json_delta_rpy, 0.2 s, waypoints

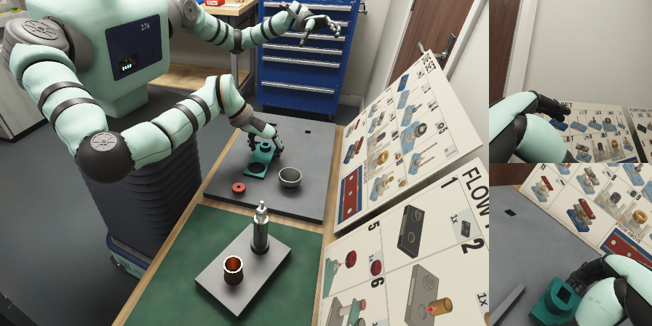R 496 9 35, -3 18 -98, 99 13 0, 49, tips 13 8 105, 18 69 105, 4 69 105. L 520 300 251, 25 -89 -39, -90 -7 -42, 81, tips 13 10 103, 18 -89 104, 3 -89 105. Camera 741 -554 492, -37 68 -63, 88 47 -1

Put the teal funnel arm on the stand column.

{"right": {"position": {"x": 2.2, "y": -4.5, "z": 31.1}, "rotation": {"roll": -0.2, "pitch": 0.1, "yaw": -0.5}, "grip": 0.42, "thumb": {"thumb_x": 0.7, "thumb_y": 20.1, "thumb_z": -2.8}, "index": {"index_x": -0.3, "index_y": -12.5, "index_z": -1.6}, "middle": {"middle_x": 0.1, "middle_y": -8.6, "middle_z": -2.2}}, "left": {"position": {"x": -0.2, "y": 0.2, "z": 0.1}}}
